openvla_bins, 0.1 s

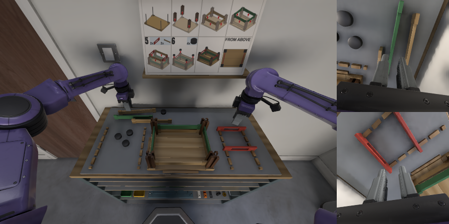R 318 35 570, 0 69 72, -47 64 -62, 26. L -223 -27 690, 0 69 73, 1 -73 69, 20. Base. Camera 593, 0 -69 -72

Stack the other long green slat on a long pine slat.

132 126 131 128 119 119 67 128 128 128 128 128 128 55 128 128 128
